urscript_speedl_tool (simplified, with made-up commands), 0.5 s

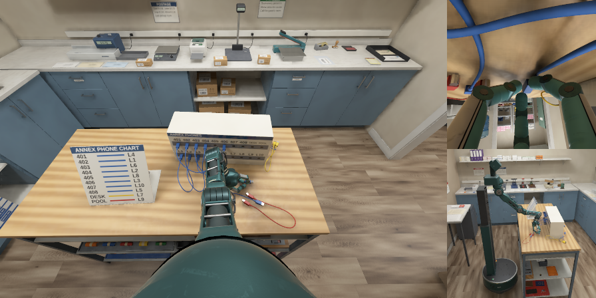R 104 783 430, 69 71 15, 22 -40 89, 13, tips 0 -8 152, 18 10 152, -14 8 152. Base. Head 0 50. Camera 805, 0 77 64, 100 0 0

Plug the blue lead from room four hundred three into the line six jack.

speedl(in_tool([0.067, -0.020, -0.067, -0.04, 0.02, -0.05]), a=5)
rq_move(230)
set_thumb([0.000, 0.000, 0.000])
set_index([-0.002, -0.001, -0.002])
set_middle([0.000, 0.000, 0.000])
set_base([0.000, 0.000, 0.000])
set_head([0.00, 0.00])
